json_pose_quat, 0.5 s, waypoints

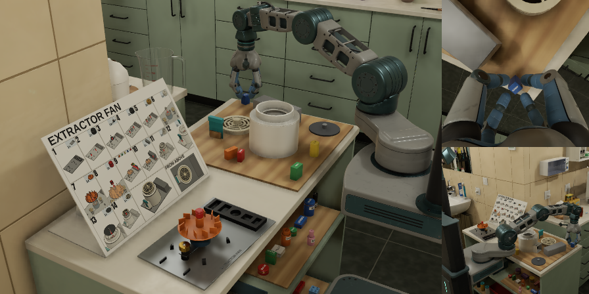R 679 -288 54, 0 0 -100, 96 -28 0, 36, tips 0 -27 157, 27 0 157, 0 27 157, -27 0 157. Base. Camera -175 1287 797, 46 -75 -47, -86 -51 -1
{"arm": {"position": [0.679, -0.288, 0.054], "rotation": [0.002, -0.800, -0.600, -0.001], "gripper": 0.036, "thumb": [0.000, -0.027, 0.157], "index": [0.027, 0.000, 0.157], "middle": [0.000, 0.027, 0.157], "ring": [-0.027, 0.000, 0.157]}, "base": [0.000, 0.000, 0.000]}

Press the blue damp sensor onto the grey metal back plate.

{"arm": {"position": [0.678, -0.287, 0.040], "thumb": [0.000, -0.028, 0.157]}}
